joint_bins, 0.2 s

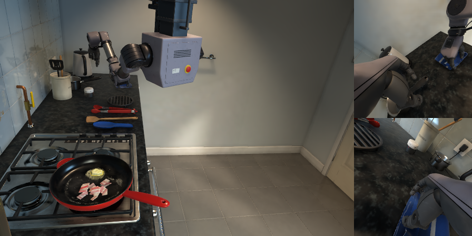R joints 51 -8 50 29 -91 -66, 638 -88 12, -7 -1 -100, 23 97 -3, 36, tips 15 11 124, 24 81 126, 5 44 74, -11 40 66, -27 38 59. L joints 48 -15 89 1 -103 -18, 637 126 210, 0 0 -100, -89 45 0, 25, tips 15 -19 124, 23 -74 126, 5 -43 74, -11 -40 66, -27 -38 59. Torso joints 656. Base. Camera -1028 930 695, 64 -64 -43, -67 -74 10

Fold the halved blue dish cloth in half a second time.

128 128 126 128 129 127 95 128 128 128 128 128 128 128 128 128 128 128 128 128 128 128 128 128 128 128 128 128 67 128 128 128 128 128 128 128 128 128 128 128 128 128 128 128 128 128 128 128
